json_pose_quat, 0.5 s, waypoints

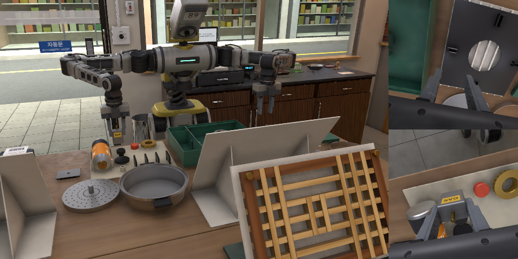R 298 -368 79, 0 0 -100, 1 100 0, 43. L 423 247 145, 0 0 -100, 1 100 0, 40. Base. Camera 1559 -443 564, -89 29 -36, 31 95 -1
{"right": {"position": [0.298, -0.368, 0.079], "rotation": [0.000, 0.005, 1.000, 0.002], "gripper": 0.043}, "left": {"position": [0.423, 0.247, 0.145], "rotation": [0.000, 0.006, 1.000, 0.001], "gripper": 0.040}, "base": [0.000, 0.000, 0.000]}

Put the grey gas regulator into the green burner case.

{"right": {"position": [0.298, -0.339, 0.151], "rotation": [0.000, 0.004, 1.000, 0.002], "gripper": 0.035}}
